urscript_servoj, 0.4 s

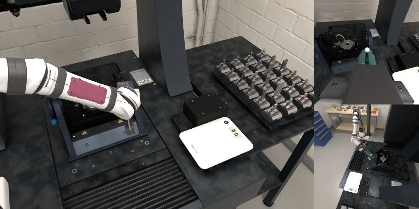R joints -4 24 108 56 62 -136, 434 218 221, 24 78 -58, 96 -29 0, 7. Camera 267 -377 749, 31 66 -69, 91 -42 0
servoj([-0.0732, 0.4106, 1.8821, 0.9764, 1.0847, -2.3712])
rq_move(232)

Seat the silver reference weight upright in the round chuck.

servoj([-0.2773, 0.4634, 1.8187, 0.9142, 1.1537, -2.4022])
rq_move(255)
